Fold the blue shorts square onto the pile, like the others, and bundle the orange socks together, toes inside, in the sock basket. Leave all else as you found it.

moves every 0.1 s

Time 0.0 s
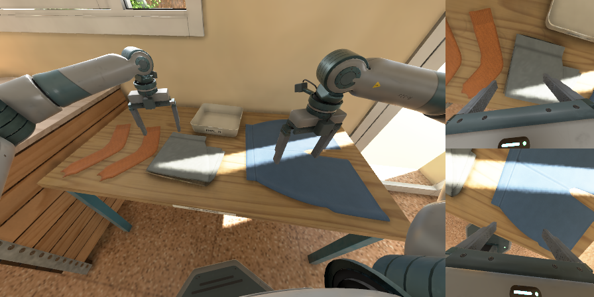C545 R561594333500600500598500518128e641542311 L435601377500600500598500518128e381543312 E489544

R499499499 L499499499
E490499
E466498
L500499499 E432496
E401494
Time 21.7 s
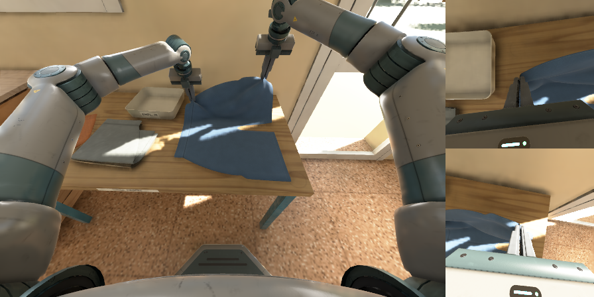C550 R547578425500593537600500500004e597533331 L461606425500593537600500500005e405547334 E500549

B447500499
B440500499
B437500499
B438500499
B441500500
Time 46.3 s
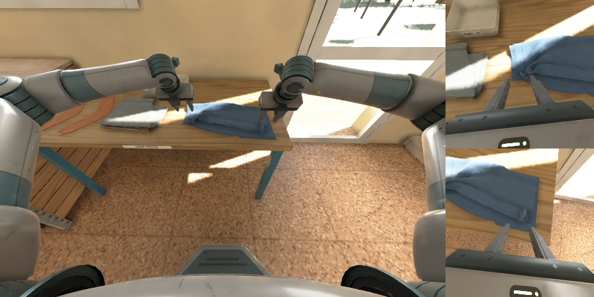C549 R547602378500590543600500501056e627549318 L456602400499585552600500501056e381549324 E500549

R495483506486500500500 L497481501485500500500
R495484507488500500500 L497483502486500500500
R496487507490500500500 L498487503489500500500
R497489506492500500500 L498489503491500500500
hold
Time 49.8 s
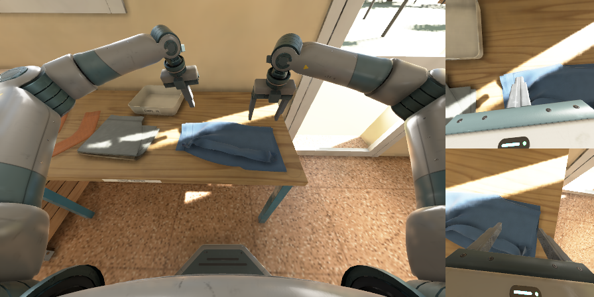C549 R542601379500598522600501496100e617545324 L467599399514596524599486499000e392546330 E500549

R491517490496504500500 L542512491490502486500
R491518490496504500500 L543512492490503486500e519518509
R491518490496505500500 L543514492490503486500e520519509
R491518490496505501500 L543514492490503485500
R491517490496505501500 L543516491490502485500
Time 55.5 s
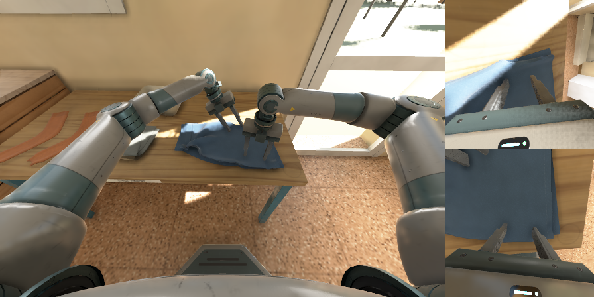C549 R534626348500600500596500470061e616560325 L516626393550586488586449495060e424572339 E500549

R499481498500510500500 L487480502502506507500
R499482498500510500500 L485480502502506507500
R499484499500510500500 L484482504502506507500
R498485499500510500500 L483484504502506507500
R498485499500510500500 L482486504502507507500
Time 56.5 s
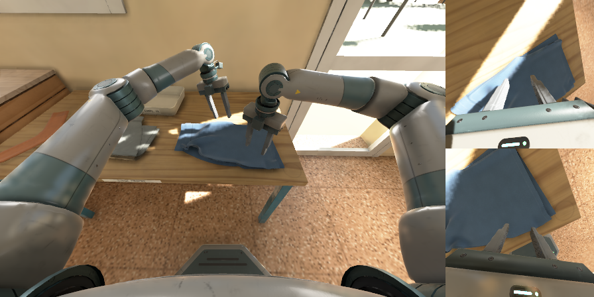C549 R532613347500600501577501436061e614553326 L500613398529595485588468465060e428556341 E500549

R492490499500521500500 L462490507506521506500
R492491499500521500500 L462490507506520506500
R491492499500521500500 L462492507506520506500
R491493499500521500500 L463493507506520506500
R490494499500521500500 L465494507506520506500
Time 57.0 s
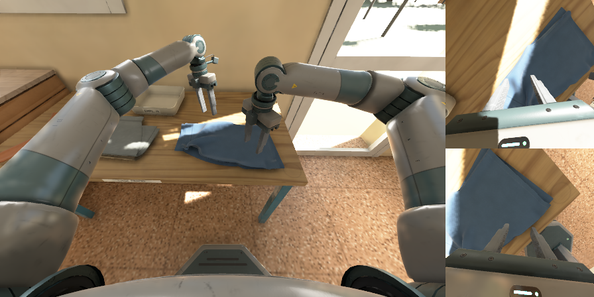C549 R529609347500600500549500413061e611550328 L482609402514598488572481433060e424551341 E500549

R489495500500521500500 L468495506506521504500
R488496500500521500500 L470496506505521502500
R487497500500521500500e487494506 L471497506505522501500
R486497499500520500500 L472497506505522500500
R484497500500520500500 L472497505505522500500e483498495
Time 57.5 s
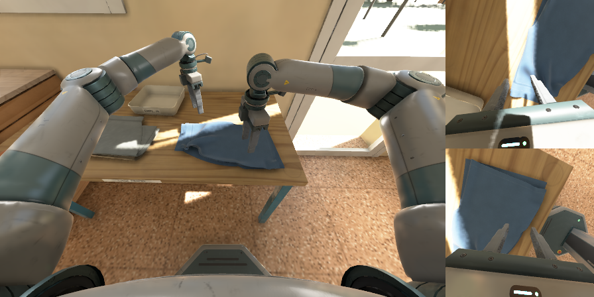C549 R523608347500600500518500402061e606548331 L469608405507599493546490412060e417550339 E500549

R483498500500521500500 L473497504505522499500e483498496
R482498501500521500500 L475498504505521499500e484498496
R481498500500521500500 L478498504505521500500
R481498501500521500500 L481498503505522500500
R481499501501521501500 L484498502505522500500
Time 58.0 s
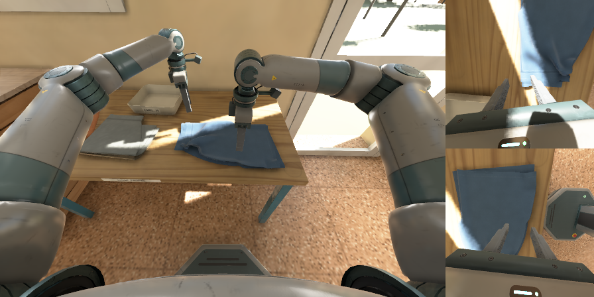C549 R515606348500600500485500401061e598546334 L458606407507600498513497401060e408548337 E500549

R480499501501521501500 L488499501504521499500
R480500502501521501500 L491500500502520498500
R478500503501521502500 L491500500500519498500
R478500504501520502500 L492500499499519498500
R477500504501520502500 L493500499499519499500
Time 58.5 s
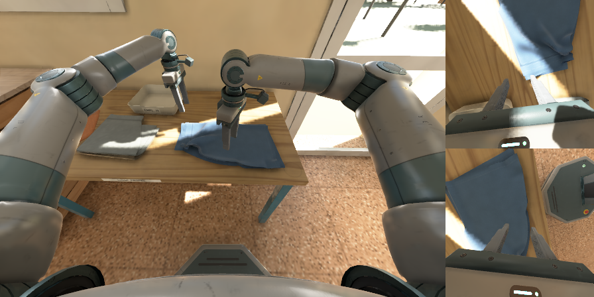C549 R506606349499600501454500411061e591545337 L453606408509600498481500402060e405549336 E500549

R476501505501521501500 L495500498500519499500
R476501505502521501500 L496501499500519499500
R476501505502521502500 L496501498500519498500e504498502
R476500505502521502500 L497500498500519498500e506499503
R476501505501521502500 L498500498500519499500
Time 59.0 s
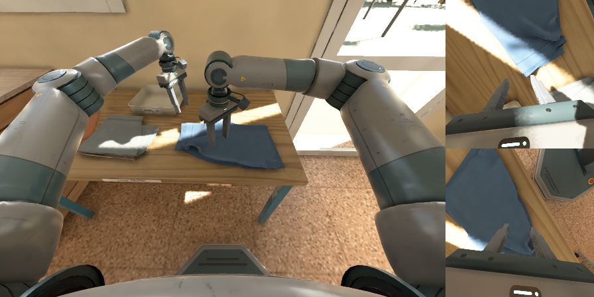C549 R495607352497600503427500431061e581545339 L451607408510599495453500412060e405549336 E500549

R476502505502519502500 L500501498499519499500
R476501506502517501500 L501501498499518499500
R476501505503515501500 L501501497499517499500
R476501505502515501500 L501501496500516500500
R476501506503515501500 L501501496500516500500
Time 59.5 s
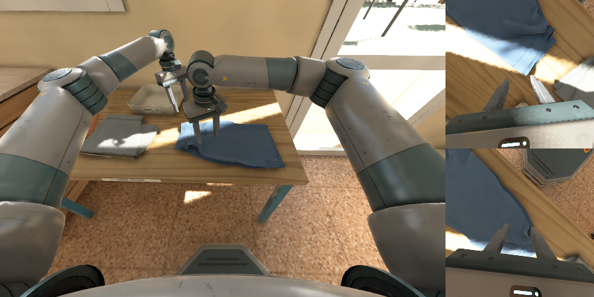C549 R484607355497600506411501454061e570545341 L451607407510599491430500428060e408549337 E500549

R476502506503515501500 L502501496499516500500
R476502506503515501500 L503502496499516499500
R477502506502515502500 L503502496499516499500
R478502506502516502500 L502502495499517499500
R479502506503515501500 L502502495499517500500e509499503
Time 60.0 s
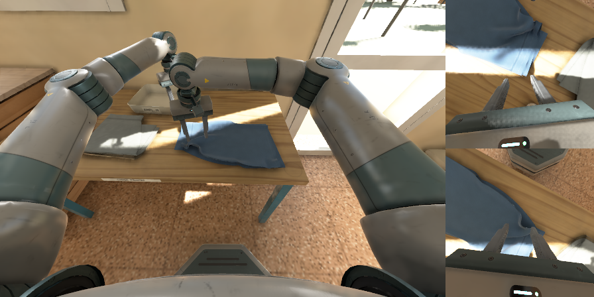C549 R473609358498599510403500476061e559545341 L452609406508599487414500449060e411550337 E500549

R480502505503512501500 L503502495500516500500
R481502506503508501500 L503502496500514500500
R482504505502505501500 L502504496500514500500
R483503506502504500500 L502503497499513500500
R484502506502504500500 L502502496499514500500
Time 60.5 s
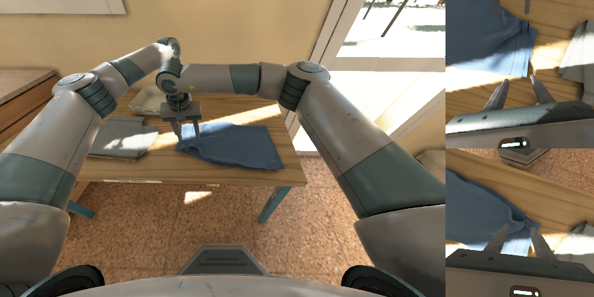C549 R464613361499599514401500490061e549547341 L452613405505599485405500470060e412552338 E500549

R484502506502504500500 L502502496500514500500
R485503506502504501500 L502503495500514500500
R485503506502504501500 L502503496500514500500
R486504506502505501500 L502503496499513500500
R487503505502504500500 L502503496499513500500
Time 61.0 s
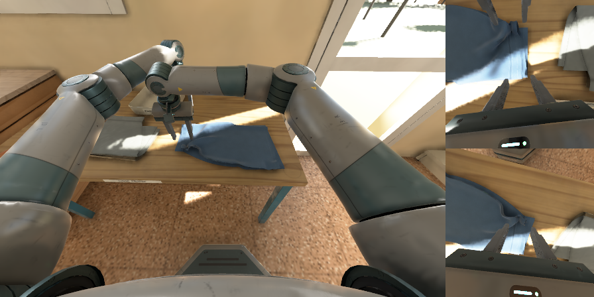C549 R457615364500599516400500497061e541548340 L453615403502599483400500492060e414553338 E500549

R492502503502503500500
hold
hold
hold
hold
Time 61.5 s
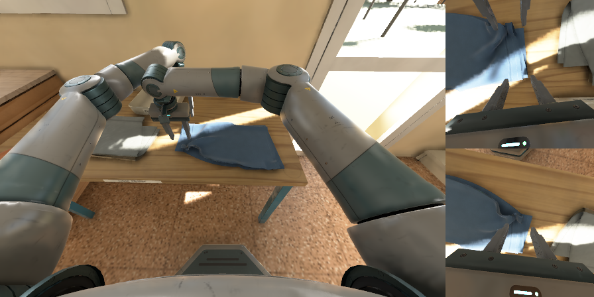C549 R455616365500598518400500499061e539548339 L453615403500598482400500499060e415554339 E500549

hold
L502499498
hold
R502498499
hold
hold
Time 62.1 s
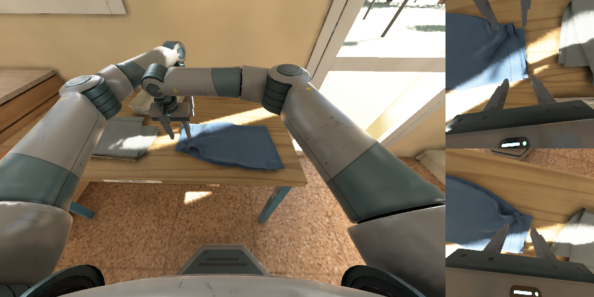C549 R455615365500598518400500499061e539548339 L454615403500598482400500499060e415554339 E500549

hold
R506500500 L503501498501501500492
R513501500499500500500 L505504496
R520504500498500500500 L508508495
R523506501 L509511494
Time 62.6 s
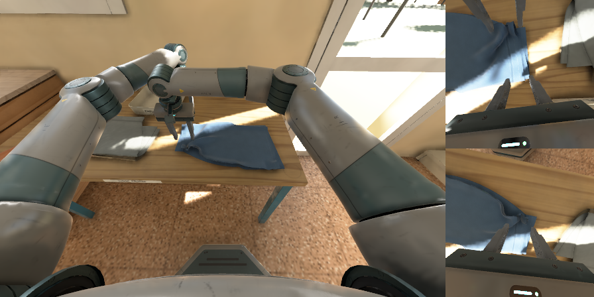C549 R460616365500599516400500499061e543548340 L455618402500599483400500500052e414555338 E500549

R523508501498500500500 L509513494
R522510501498500500500 L508514495
R518512499497500500500 L507515495
R515513499 L506515496e504506501
R510514499498500500500 L504516496
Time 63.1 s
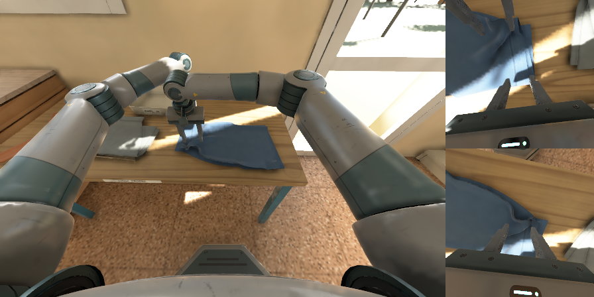C549 R468621366500599513400500499061e551551341 L458624400500599483400500500052e414558338 E500549

R507515500 L502515497
R504517500 L501515497
R502519499 L500515498
R501518499 L500513498
R501515499 L500510499
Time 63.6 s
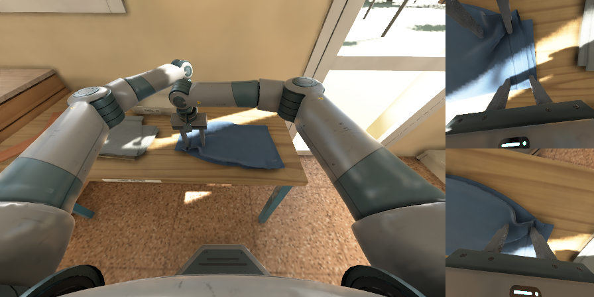C549 R469629366500599512400500499061e552556341 L458630400500599483400500500052e414561338 E500549

R501509499
L500503499
hold
R501499499500500500497
R500499499500500500509
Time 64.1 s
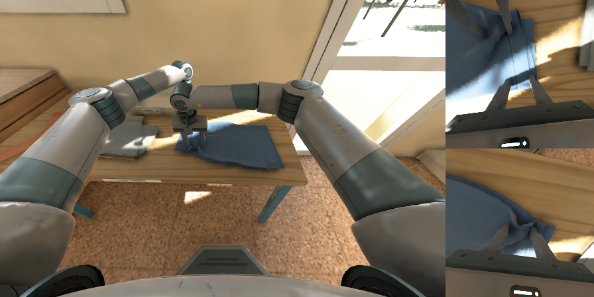C549 R469631366500599512400500499058e552557341 L458631400500599483400500499052e414562338 E500549

hold
R500499500
hold
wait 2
R497499499
R493499499
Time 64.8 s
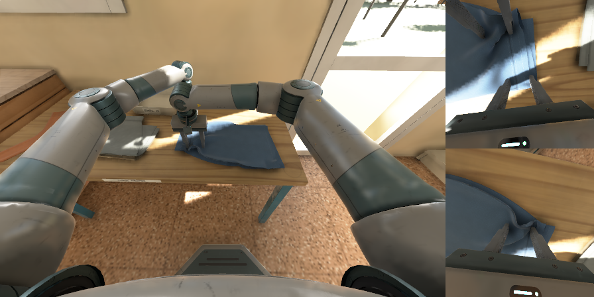C549 R468631366500599512400500499060e552557341 L458631400500599483400500499052e414562338 E500549

R489500499
R486500499
R485500499
R484499498
R484499498
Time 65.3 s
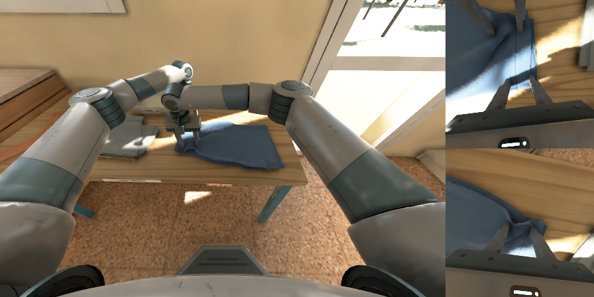C549 R462631366500599512400500499060e545558341 L458631400500599483400500499052e414562338 E500549

R484499498
R486499499
R489499499
R494500499
hold
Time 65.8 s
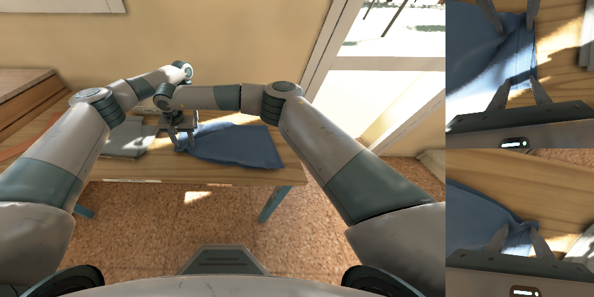C549 R457631366500599512400500499060e540558340 L458631400500599483400500500052e414562338 E500549

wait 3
R500500499
R500501499
R500503499
R500503500
hold
hold
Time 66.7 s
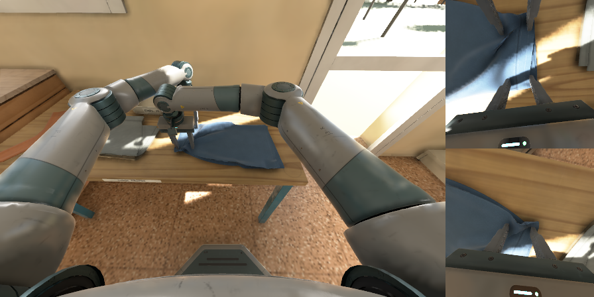C549 R456631366500599512400500499060e539558340 L458631400500599483400500500052e414562338 E500549

R501502499500500500490 L501502499499500500490
R501502499500500500490
R501501499500500500490 L501502498500500500492
R501501500500500500495 L501501498
hold
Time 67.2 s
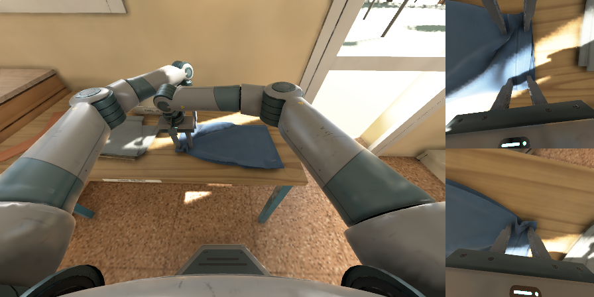C549 R456631366500599512400500499046e540558340 L458631400500599483400500499039e414562338 E500549

hold
hold
hold
R501501499500500500490 L501501499499500499490
L501501499499500499490
R501502499500500500497 L502501498500500500490
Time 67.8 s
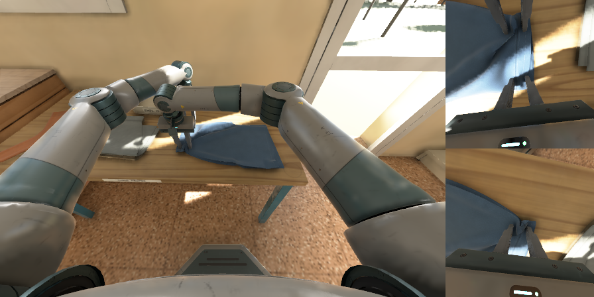C549 R456631366500599512400500499034e540558340 L458631400500599483400500499030e414562338 E500549

L502501498500500500500
hold
hold
hold
hold
R501501500500500500490 L501502499500500500490
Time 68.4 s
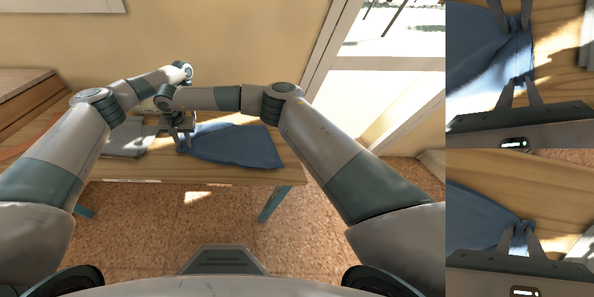C549 R456631366500599512400500499034e540558340 L458631400500599483400500499027e414562338 E500549

R501501500500500500490
R501502500500500500490 L501502499
R501502500500500500494
hold
hold
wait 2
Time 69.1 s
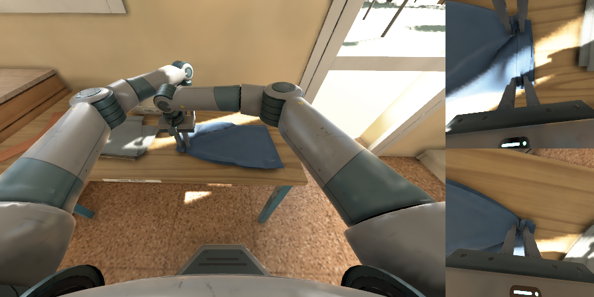C549 R456631366500599512400500499019e539558340 L458631400500599483400500499021e414562339 E500549

R501502499500500500490 L501502499500500500490
R501502499500500500490 L501502499500500500490
R501502499500500500494 L500502499500500500493
R501502500500500500495 L500503499500500500493
R501502500500500500495 L500503499500500500494
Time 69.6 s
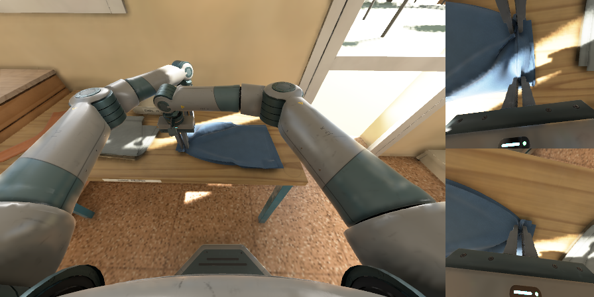C549 R456631366500599513400500499011e539558340 L459631400500599483400500500008e414562339 E500549

L500503499500500500495
hold
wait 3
R501499499 L500500499
R502495499 L500496499
R502490499 L500491499
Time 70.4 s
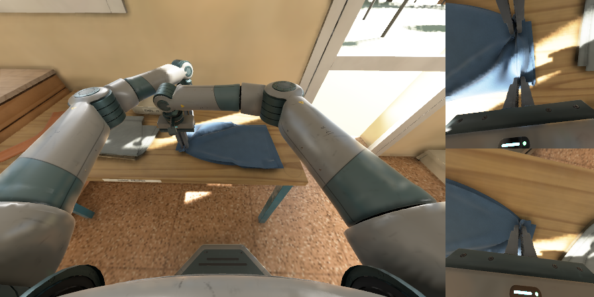C549 R457630366500599512400500499008e540558340 L458630400500599483400500500006e414561338 E500549

R502486499 L501487499
R502483499 L502484499
R502483499 L502483499
R502485499 L502484499
R502488499 L502487499
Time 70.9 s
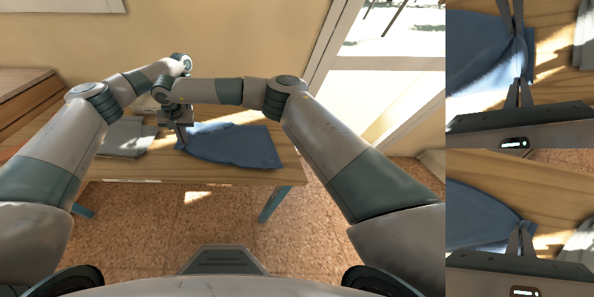C549 R457624365500599512400500499007e541554340 L459624399500599483400500500006e414558338 E500549

R501492499 L502492499
hold
hold
hold
R503501500 L501501499
R505504500 L501504499
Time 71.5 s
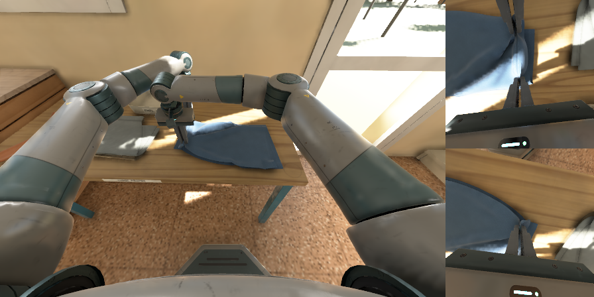C549 R458623366500599512400500499007e541553340 L459623400500599483400500500006e414558338 E500549

R507508500 L501508498
R508510500 L501510498
R508511500 L501511498
R508511500 L502510499
R508510500 L502509499
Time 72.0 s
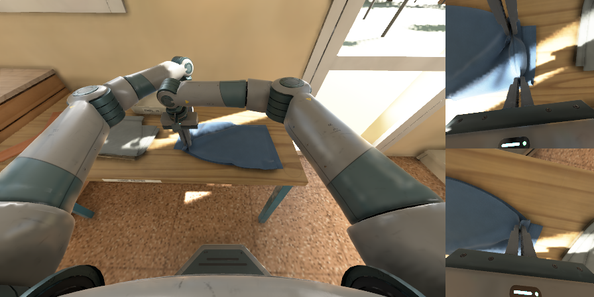C549 R460627366500599512400500499007e544556340 L459627399500599483400500500006e414560338 E500549

R507508500 L502507499
R505505499 L501505498
hold
hold
R501500499
hold
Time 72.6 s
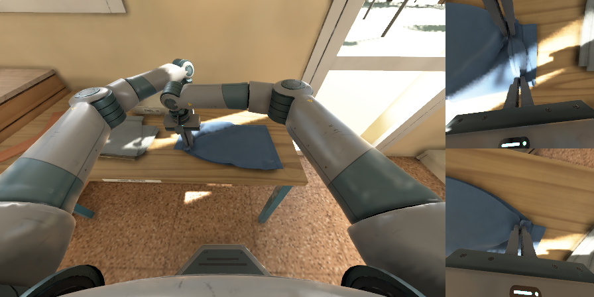C549 R462630366500599513400500499007e545557340 L460629399500599483400500500006e414562338 E500549

R501500499500500500540
R500497499500500500540
R499493500500500500540
R496491500500500500521
R494492500
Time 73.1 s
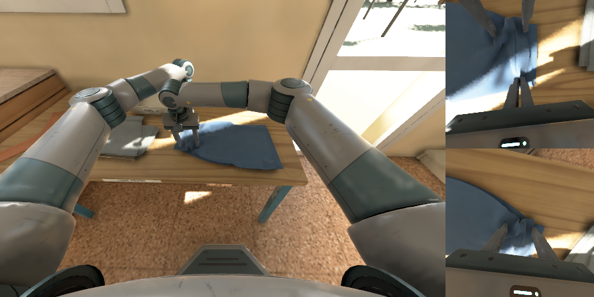C549 R461628366500599512400500499066e545556340 L460629399500599483400500500006e414562338 E500549

R491495500
R489497500
R488498500
R488498500
R491499500
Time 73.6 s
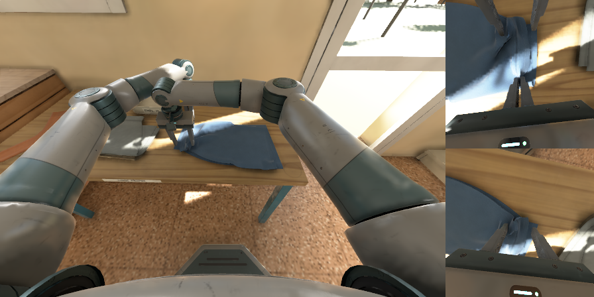C549 R456627367500599512400500499066e539556339 L460629399500599483400500500006e414562338 E500549

hold
hold
R501499499 L501499499
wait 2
R501501499
R502504499500500499500
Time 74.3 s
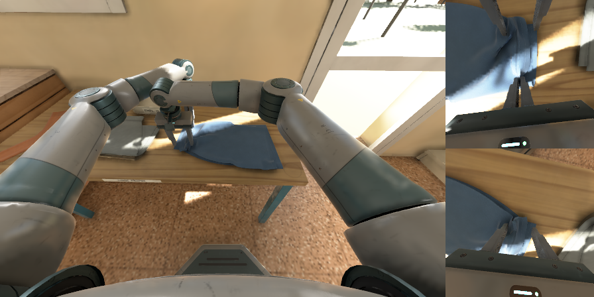C549 R455627366500599512400500499066e538556339 L460629399500599483400500500006e414561338 E500549

R503507499499500498500
R503509499499500497500
R503510499499500497500
R503509499
R503507498
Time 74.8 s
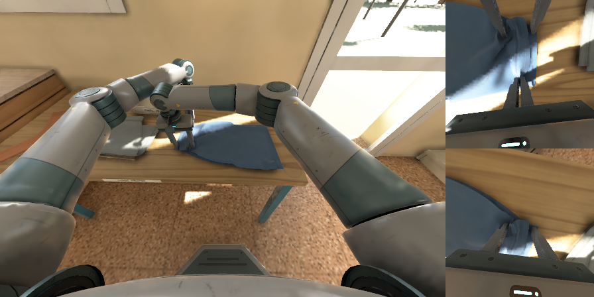C549 R456632366504599511400504499066e536558339 L460629399500599483400500500006e415561338 E500549

R502503499500500499500
hold
hold
hold
R505502499500500499490
R507502499500500499490
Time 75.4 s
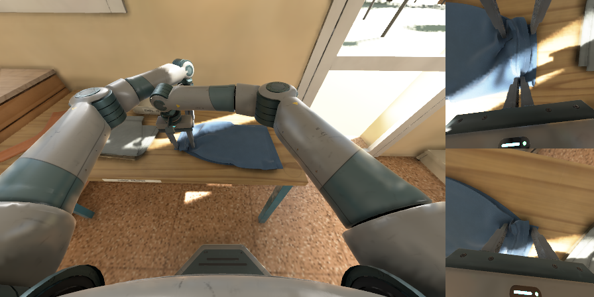C549 R456632366504599511400504499061e536558339 L460629399500599483400500500006e414562338 E500549

R507502499500500499490
hold
hold
hold
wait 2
R506501500500500498490
